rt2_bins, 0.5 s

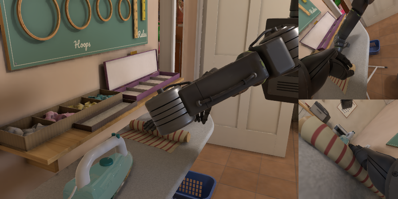R 510 20 874, 4 53 -85, 7 84 53, 26, tips 46 86 65, 22 120 81, 4 129 86, -14 121 82, -33 103 71. L 317 29 996, 2 -2 -100, -71 71 -3, 7, tips 13 -29 104, 17 -50 105, 3 -49 105, -11 -49 102, -23 -52 92. Base. Camera 37 911 1366, 48 -82 -30, -87 -50 0

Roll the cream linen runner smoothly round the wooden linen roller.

0 129 137 129 128 128 128 176 129 129 126 128 128 128 128 128 128 128 128 128 128 128 128 128 128 128 128 128 128 233 128 128 128 128 128 128 128 128 128 128 128 128 128 128 128 128 128 128
